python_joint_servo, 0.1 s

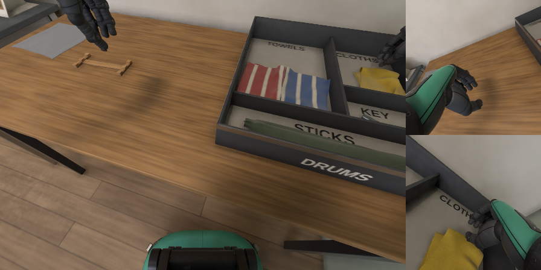R joints 91 57 -74 37 85 -35 -4, 708 -624 60, 26 -9 -96, 91 -30 28, 17, tips 15 31 124, 21 62 126, 4 62 126, -13 62 122, -27 65 109. L joints 137 69 -99 124 82 -72 62, 509 186 232, 8 -17 -98, -100 -1 -8, 30, tips 15 -24 125, 21 -69 125, 4 -69 126, -13 -69 122, -27 -71 109. Torso joints 159. Base. Head 0 43. Camera 182 0 385, 55 0 -84, 0 -100 0
right.servo_j([1.596, 0.986, -1.299, 0.646, 1.476, -0.607, -0.064])
right.gripper.move(0.017)
right.move_thumb(0.015, 0.031, 0.124)
right.move_index(0.021, 0.062, 0.126)
right.move_middle(0.004, 0.062, 0.126)
right.move_ring(-0.013, 0.062, 0.122)
right.move_little(-0.027, 0.065, 0.109)
left.servo_j([2.388, 1.204, -1.722, 2.167, 1.428, -1.253, 1.085])
left.gripper.move(0.030)
left.move_thumb(0.015, -0.024, 0.125)
left.move_index(0.021, -0.069, 0.125)
left.move_middle(0.004, -0.069, 0.126)
left.move_ring(-0.013, -0.069, 0.122)
left.move_little(-0.027, -0.071, 0.109)
torso.move(0.159)
base.move(0.000, 0.000, 0.000)
head.move(-0.001, 0.749)

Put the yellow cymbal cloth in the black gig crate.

right.servo_j([1.620, 1.038, -1.299, 0.738, 1.421, -0.598, 0.006])
right.move_middle(0.004, 0.062, 0.125)
right.move_little(-0.028, 0.065, 0.109)
left.move_index(0.021, -0.070, 0.126)
left.move_little(-0.027, -0.072, 0.109)
